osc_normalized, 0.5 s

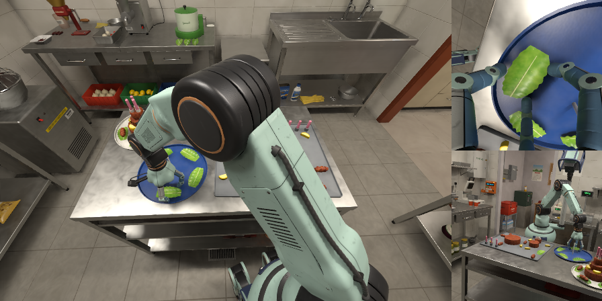R 397 289 884, -10 3 -99, 95 -29 -10, 64, tips 0 -40 147, 35 20 146, -34 20 146. Base. Head -20 52. Camera 45 185 1497, 59 -21 -78, -34 -94 0

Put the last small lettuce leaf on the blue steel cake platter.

[-0.011, -0.001, 0.068, 0.000, 0.000, 0.000, 0.07, 0.000, 0.000, 0.000, 0.000, 0.000, 0.000, -0.005, 0.006, 0.000, 0.000, 0.000, 0.000, 0.000, 0.000]
